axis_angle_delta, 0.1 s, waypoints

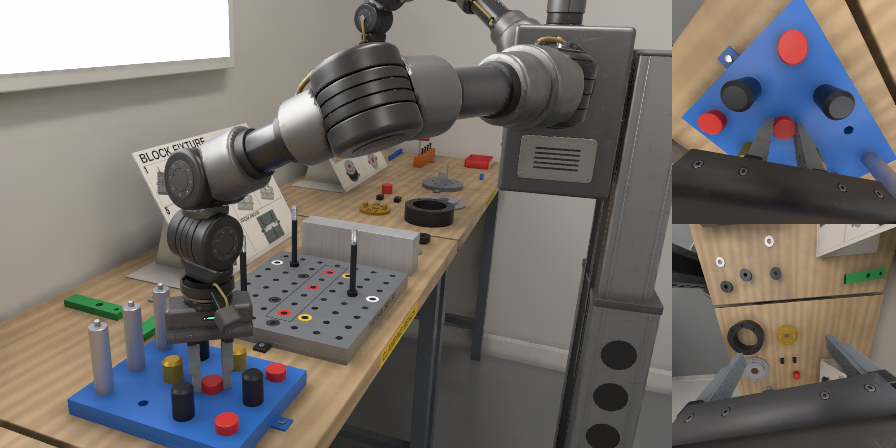R 470 -331 312, 0 0 -100, 100 3 0, 110. L 482 553 40, 0 0 -100, 87 50 0, 29. Base. Camera 131 1215 514, 25 -92 -32, -96 -27 3

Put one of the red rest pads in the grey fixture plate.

right position: 0.0 0.0 0.0; rotation: 0.84 -0.34 0.42 0.4
left position: 0.0 -0.5 3.7; rotation: -0.18 -0.52 0.84 0.5; gripper: 1.7
